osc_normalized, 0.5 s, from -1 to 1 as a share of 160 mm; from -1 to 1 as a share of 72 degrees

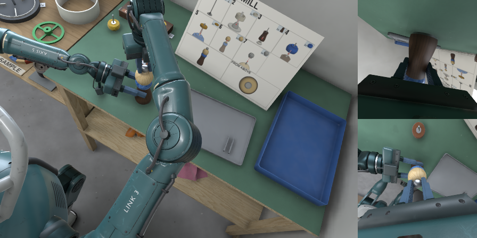R 524 25 173, 0 0 -100, 82 -57 0, 21. L 524 24 67, 44 -86 -24, 89 46 0, 43. Base. Camera 161 -258 762, 44 16 -88, 59 -79 15

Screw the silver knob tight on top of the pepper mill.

[0.000, 0.000, 0.000, 0.001, 0.000, -0.827, 0.79, 0.000, 0.000, 0.000, 0.000, 0.000, 0.000, 0.37, 0.000, 0.000, 0.000]
